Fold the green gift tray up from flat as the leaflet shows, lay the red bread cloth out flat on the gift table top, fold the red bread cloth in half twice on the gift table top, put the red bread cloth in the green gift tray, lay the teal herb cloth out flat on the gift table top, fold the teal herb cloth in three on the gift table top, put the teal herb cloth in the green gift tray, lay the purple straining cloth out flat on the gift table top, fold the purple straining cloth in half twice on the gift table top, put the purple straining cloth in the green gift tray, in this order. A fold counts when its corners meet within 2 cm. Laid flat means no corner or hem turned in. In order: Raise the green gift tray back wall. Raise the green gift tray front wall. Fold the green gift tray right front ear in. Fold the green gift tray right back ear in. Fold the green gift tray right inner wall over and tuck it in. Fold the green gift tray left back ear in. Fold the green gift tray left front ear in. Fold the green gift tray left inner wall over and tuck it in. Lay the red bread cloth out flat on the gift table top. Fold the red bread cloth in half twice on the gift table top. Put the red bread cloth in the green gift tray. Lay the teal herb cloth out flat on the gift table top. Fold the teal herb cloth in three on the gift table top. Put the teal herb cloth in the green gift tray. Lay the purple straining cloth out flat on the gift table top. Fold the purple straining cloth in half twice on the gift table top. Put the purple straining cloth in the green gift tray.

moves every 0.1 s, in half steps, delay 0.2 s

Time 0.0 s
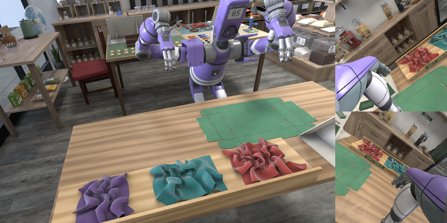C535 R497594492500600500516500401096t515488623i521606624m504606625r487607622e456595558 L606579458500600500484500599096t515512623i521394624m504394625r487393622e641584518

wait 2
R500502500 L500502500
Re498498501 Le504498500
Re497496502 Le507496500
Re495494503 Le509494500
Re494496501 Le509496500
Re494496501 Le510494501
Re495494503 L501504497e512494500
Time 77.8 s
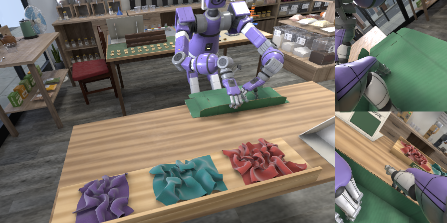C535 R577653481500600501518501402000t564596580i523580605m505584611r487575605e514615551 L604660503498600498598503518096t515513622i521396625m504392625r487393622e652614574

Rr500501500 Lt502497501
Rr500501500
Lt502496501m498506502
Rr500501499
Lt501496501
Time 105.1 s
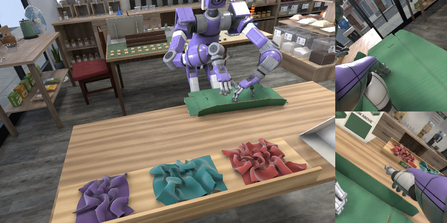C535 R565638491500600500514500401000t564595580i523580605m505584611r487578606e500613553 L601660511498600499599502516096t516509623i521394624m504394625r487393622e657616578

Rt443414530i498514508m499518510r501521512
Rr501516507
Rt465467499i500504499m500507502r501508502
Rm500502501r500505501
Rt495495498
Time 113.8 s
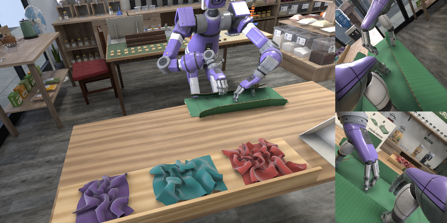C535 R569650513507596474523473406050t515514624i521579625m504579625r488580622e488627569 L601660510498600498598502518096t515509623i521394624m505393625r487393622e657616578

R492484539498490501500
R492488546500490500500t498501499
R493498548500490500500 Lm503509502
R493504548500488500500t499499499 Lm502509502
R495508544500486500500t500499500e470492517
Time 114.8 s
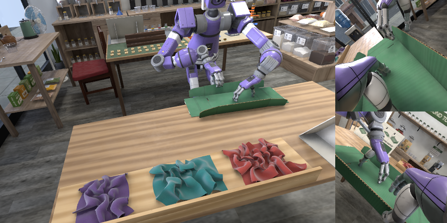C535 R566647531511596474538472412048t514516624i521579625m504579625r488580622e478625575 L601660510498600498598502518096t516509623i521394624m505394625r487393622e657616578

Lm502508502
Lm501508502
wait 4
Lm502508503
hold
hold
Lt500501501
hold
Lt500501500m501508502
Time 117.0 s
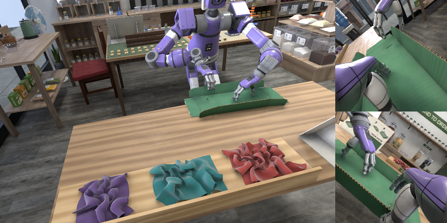C535 R554649526510595469530467410063t515508624i521586625m504586625r488586622e468621582 L602659511500600500598500517096t516508623i521394624m505398627r487393622e657615578

R434506478492514498500t500498500i500502500m500502500r500502500 L497512499m499496499
R434508478492514498500t500493500i500507500m500507500r500507500 L500518500m499494499
R439506477492512498500t500489500i500510500m500511500r500511500 L500522500m499493499
R462504485496508498500t500486498i500513499m500514500r500514500 L498522501m498491500
Lm498490500
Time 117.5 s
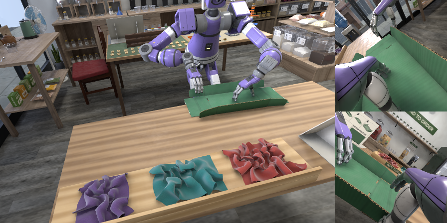C535 R536650520507592461517460410075t515502625i521592625m504592625r488593622e458611591 L601660510500600499599500516096t515512623i521394624m506402626r487393622e656615577

Ri500504499m500505500 Lm498488500
Lm497487500
Rt500499500i500501500 Lm497486500
R500500488 Lm497485499
R501496465
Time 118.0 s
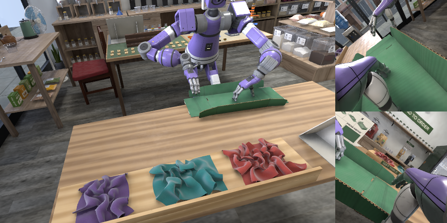C535 R531650518507591459514458410096t515488623i521605624m504606625r488606622e456608593 L601660510499600498599501515096t515512623i521394624m505400625r487393622e656616578

R502494443503500501500 Lm498493500
R508492438505500501500
R517492442507500500500 Lt500501500m499495501
R527492450507500500500e535516452 Lm500499501
R537492456508500502500e538516450 Lm500500501
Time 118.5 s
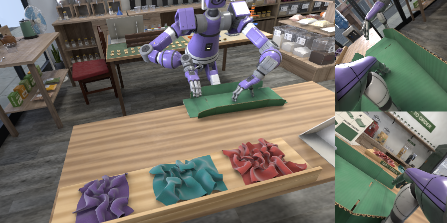C535 R532649509506592461514460409096t515487623i521606624m504606626r488606622e459611588 L601660510499600498599501516096t515512623i521394624m503388624r487393622e656616578

R544494464508500502500 Lm500501501
R549494472507500500500t501502501 Lt501500500m500502501
R554498481507500500500 Lm500503501
R556500489507500500500 L501516502m501504501
R552498498507500500500 Lm501505501
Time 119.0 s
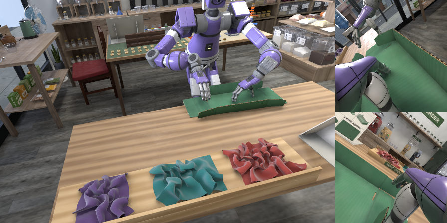C535 R543647498505595468514468406096t515487623i521606624m504606626r488606622e470616575 L600660510499600498599501516096t515513623i521394624m503388625r487393622e656616578

R548498507505502501500 Lm501506502
R544500516505502501500t501500500 Lm501507502
R540504521505500501500 Lm501508502
R535506521505500501500e523504487 Lt500499500m501509502
R527506519504500500500t501499499e517502490 Lt500498500m501510502
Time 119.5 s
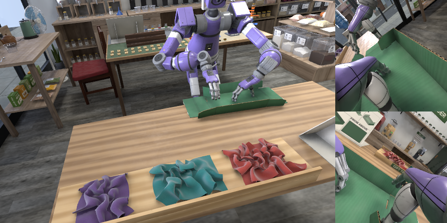C535 R556647500504596474514474405096t515489623i521606624m504606626r488606622e482621568 L600660510499600498599501516096t515513623i521394624m503389624r487393622e656616577

Lm501510503
Rt501498499 Lm501511503
Lt500498501m501512503
Rt501499500 Lt500497501
R502502499t501500500 Lm502513503
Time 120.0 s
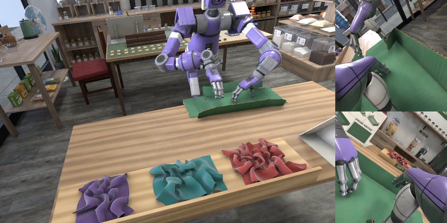C535 R561648503504597476514476404096t515489623i521606624m504606626r488606622e486622566 L600660510499600498599501516096t515512622i521394624m503390624r487393622e656616577

Rt501501500 Lt500496501m502514503
Rt500502500
R500500500t500502500 Lt500496501m502515503
Rt500502500 Lm501516503
Rt500502501
Rt501501500 Lm502517503
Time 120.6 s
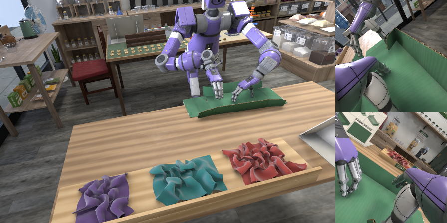C535 R561648503504597476514476404096t516491623i521606624m504606626r488606622e486622566 L600660510499600498599501516096t516510623i521394624m504390624r487393622e656616577

Lt500498500
Lm502518503
hold
Lm501518503
hold
Lm501518503
hold
Rt500499500 Lm501518502
hold
Lm501518502
Lm501518502
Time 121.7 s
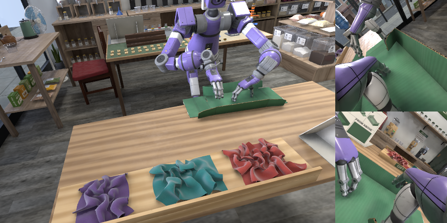C535 R561648503504597476514476404096t516493623i521606624m504606626r488606622e486622566 L600660510498600498599502516096t516508623i521394624m504393626r487393622e656616577

hold
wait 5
R470496476
R440492456503498501500
R424490460508498502500t500497500
R425490478515500503500t499496500 Lm501516502
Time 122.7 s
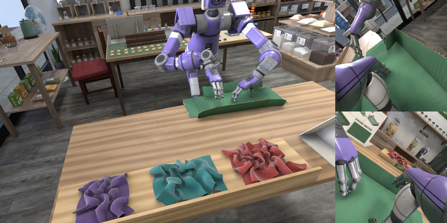C535 R559648502504597476514476404096t516492623i521606624m504606626r488606622e484621566 L600660510498600498599502516096t515508623i521394624m504394625r487393622e656616577

R428488499520500502500
R434488505525500504500
R457488481529500506500 Lm501515502
R483486445531502505500
R498484428531500505500e558472437
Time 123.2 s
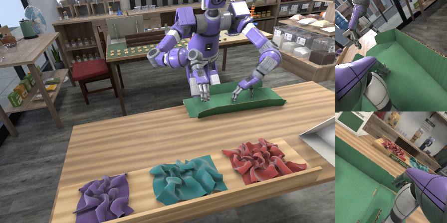C535 R539645498502600491516491402096t515488623i521606624m504606626r488606622e473612570 L599660510498600498599502516096t515508623i521394624m504395625r487393622e656616577

R499484425531500505500e570464433 Lm501514502
R499486429531500505500 Lm501514502
R501490433530500504500
R502514455526500506500
R502538476524500505500
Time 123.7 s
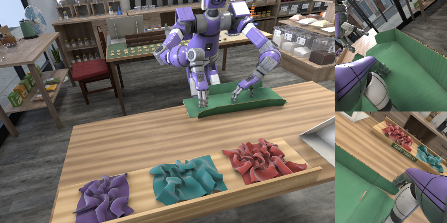C535 R536641482497598520515521403096t515488623i521606624m504606626r488606622e489604554 L600660510498600498599502516096t516507623i521394624m504395625r487393622e656616577

R500552488522502506500 Lm501513502
R500548491519502505500
R501532495511500503500
hold
hold
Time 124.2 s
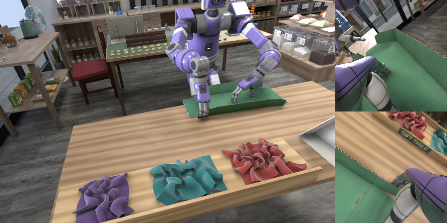C535 R536649477494590543514543411096t515488623i521606624m504606626r488606622e507599546 L600660510498600498599502516096t516507623i521394624m504395625r487393622e656616577

Lt501500500m501513502
hold
Lm501512502
R497500506 Lt500501500
R484496528
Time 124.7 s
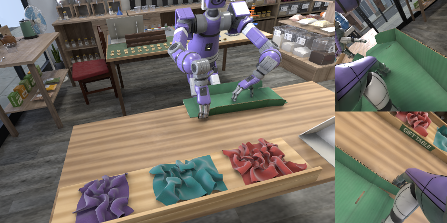C535 R536650476493590544514544411096t515488623i521606624m504606626r488606622e508599546 L600660510498600498599502516096t516507623i521394624m504394625r487393622e656616577

R474492547
R482492557 Lt501500500m500512502
R498490557 Lt501500500
R511490556 Lt500500499
R521490553e472506516
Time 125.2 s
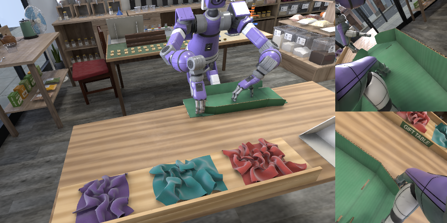C535 R533649487493590543514543411096t515488623i521606624m504606626r488606622e496604550 L600660510498600498599502516096t516508623i521394624m504394625r487393622e656616577

R530492545e484504509 Lm500511502
R538494538 Lt499503500
R545496530 Lt499504500
R549496521i500499501 Lm501511502
R548496512 Lt500502500
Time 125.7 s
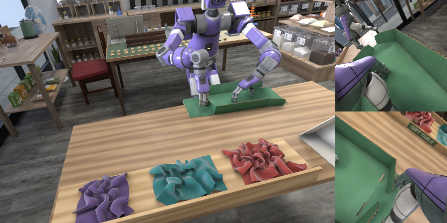C535 R540646499493590543514544411096t515488623i521606624m504606626r488606622e490606554 L600660510498600498599502515096t515509623i521394624m504394625r487393622e656616577

R548496503
R544496496i501500500
R539500492 Lm501510502
R533502488
R525502488
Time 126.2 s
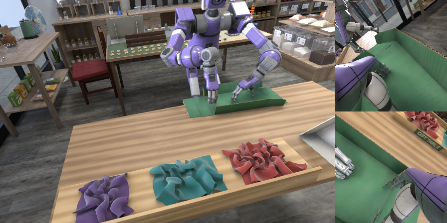C535 R552645501494590544514544411096t515488623i521605624m504606626r488606622e497607552 L600660510498600498599502516096t515512623i521394624m504394625r487393622e656616577

R515500494
hold
hold
hold
Ri500501499
Ri500500499
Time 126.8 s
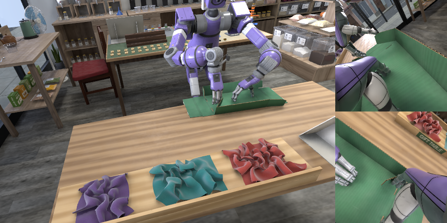C535 R556645499493590544514544411096t515488623i521605624m504606626r488606622e502607550 L600660510498600498599502516096t515512623i521394624m504394625r487393622e656616577

Ri500499500
Ri500497501
Ri500494502
hold
Ri500495502
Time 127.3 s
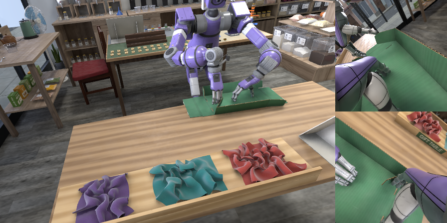C535 R556645499494590543514544411096t515488623i521603624m504606626r488606622e502607550 L600660510498600498599502516096t515512623i521394624m504394625r487393622e656616577

Ri500496501 Lm500510502
Ri500498501
Ri500499500
hold
R501502497i500501500
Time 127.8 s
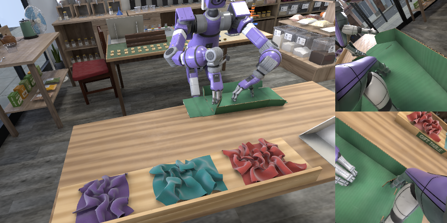C535 R556645499494590544514544411096t515488623i521596627m504606626r488606622e502607550 L600660510498600498599502516096t515512623i521394624m504394625r487393622e656616577

hold
Ri500502499
hold
Ri500502499
hold
Ri500501500 Lm501509502
hold
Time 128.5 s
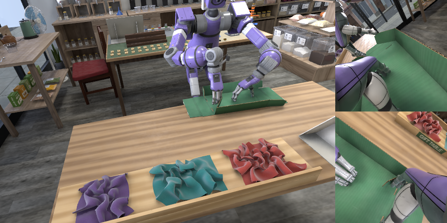C535 R556645499494590544514544411096t515488623i521597626m504606626r488606622e502607550 L600660510498600498599502515096t515512623i521394624m504394625r487393622e656616577

hold
Ri500499500
hold
Ri500499500
Ri500498501
Ri500499501
Ri500498501
Ri501500500
hold
Ri501502499
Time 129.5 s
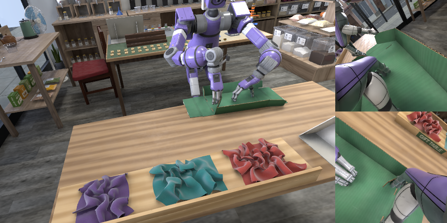C535 R556645499494590543514544411096t515488623i520596627m504606626r488606622e502607550 L600660510498600498599502516096t515512623i521394624m504394625r487393622e656616577

Ri500503499
Ri500503499
hold
hold
hold
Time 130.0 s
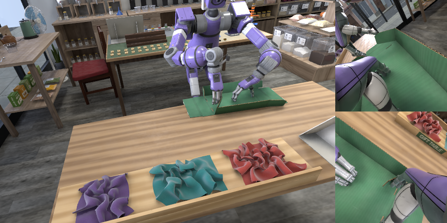C535 R556645499493590544514544411096t515488623i521598626m504606626r488606622e502607550 L600660510498600498599502516096t515512623i521394624m504394625r487393622e656616577

Ri499500500
hold
Ri499499500
Ri500499500
hold
Ri500498501 Lm500509503
hold
Ri501498501
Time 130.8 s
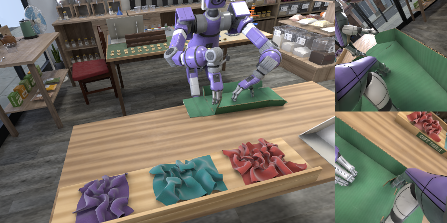C535 R556645499493590543514544411096t515488623i520597626m504606626r488606622e502607550 L600660510498600498599502516096t515512623i521394624m504394625r487393622e656616577

R503502498i501506499
R509502495i501509498
R511504491i500510497
R513504490i500508497
R498500501498500501500 Lm500510501
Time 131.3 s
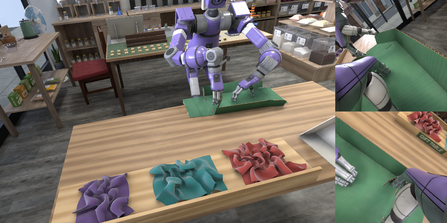C535 R557645499493590544514544411096t515488623i521599626m504606626r488606622e503607550 L600660510498600498599502516096t515512623i521394624m504393626r487393622e656616577

R467494519495500499500i501505498
R437492527487500498500
R424492516480500498500i501502499e410502540
R424492495475500496500i500501500e414496542
R428494474469500495500
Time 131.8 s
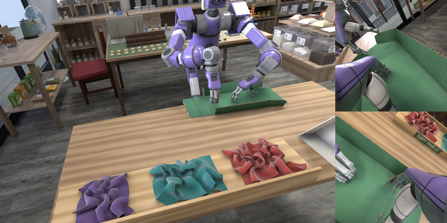C535 R551644501494592539514540409096t515488623i521606624m504606626r488606622e495608553 L600660510498600498599502515096t515512623i521394624m504394625r487393622e656616577

R440496472468494493500t500502501i500499500m500498500r500498500
R458494487473484490500
R468494504476476491500t500504501i500496501m500496500r500496500
R472492511479474491500t500510503i500494502m500499500
R474494510481472490500t500503501i500496501m500499500r500500499
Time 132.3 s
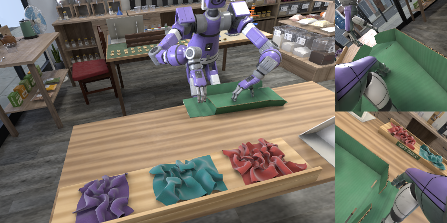C535 R535643497499599513521513403096t515489623i521604625m504605625r488605622e476608564 L600660510498600498599502515096t515512623i521394624m504394625r487393622e656616577

R473494509480472489500t500502501r500497500 Lm501509503
R473494509478474490500t500510502i500494501m500496500r500495500
R474494510478472490500t500498499i500501499m500499500r500499500
R474494510481472490500t500500499i500498499m500495500r500496500
R471494510481472490500i500499499m500495500r500496500 Lm501510502
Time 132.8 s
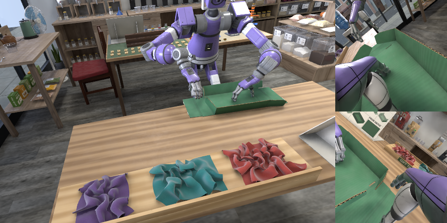C535 R528641499505600496543494410091t515495625i521598626m504603625r488601622e462604578 L600660510498600498599502516096t515512623i521394624m504393625r487393622e656616577

R471500514481472488500t500501499i500496500
R472512520483474482500t500503500i500496500m500495500r500496500
R473520525484474479500t500504500i500495500m500495500r500496500
R474524524485476481500t500505500i500496500m500495500r500496500
R473526522486476480500t500509500i500495500m500495500r500496500
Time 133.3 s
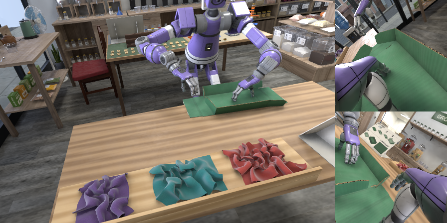C535 R521640503521595479564470429081t515498624i521593626m504595625r488595622e453597590 L600660510498600498599502516096t515512623i521394624m504394625r487393622e656616577

R474526524485474478500t500504500i500495500m500495500r500495500
R476524523484474479500t500504500i500495500m500495500e506556531
R477524525484474479500t500504500i500495500m500495500r500495500e517576530 Lm500510502
R477524525485474478500i500495500m500495500r500495500e526582525
R475526526485472478500t500504500i500495500m500495500r500495500e534582515
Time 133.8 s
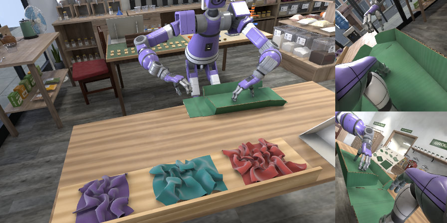C535 R514646510544586473570449450066t515506625i521586625m504587625r488588622e451601599 L600660510498600498599502516096t515512623i521394624m504394625r487393622e656616578

R481534523486476480500t500504500m500495500r500495500e537576504
R493546516491482484500t500504500
R503556510495486487500t500504500
R505560504496490489500t500508499i500495499m500497499
R510552501497492490500t500501500i500499500m500499500
